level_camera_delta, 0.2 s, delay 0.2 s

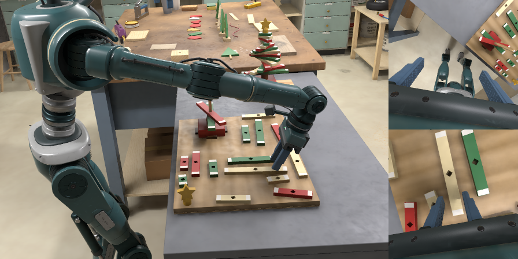R 189 653 1016, -43 90 3, 7 0 100, 36. L -125 278 1481, 0 100 0, 44 0 -90, 110. Base. Camera 708, -3 47 88, 100 7 0

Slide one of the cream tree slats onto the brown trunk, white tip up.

R500518501500499500480 L500500500
